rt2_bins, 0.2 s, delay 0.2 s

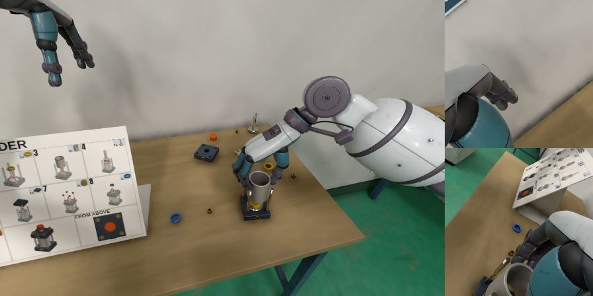R 572 -140 982, 0 0 -100, 0 100 0, 50, tips 22 21 153, 34 91 154, 9 92 155. L 742 306 1233, 0 0 -100, -100 0 0, 119, tips 21 14 152, 30 -130 154, 6 -130 154. Base. Camera 234 -8 1363, 79 -7 -62, -9 -100 0

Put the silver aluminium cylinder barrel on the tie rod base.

0 128 129 121 128 128 128 179 128 128 128 128 128 128 128 128 128 128 128 128 128 128 128 0 128 128 128 128 128 128 128 128 128 128 128 128
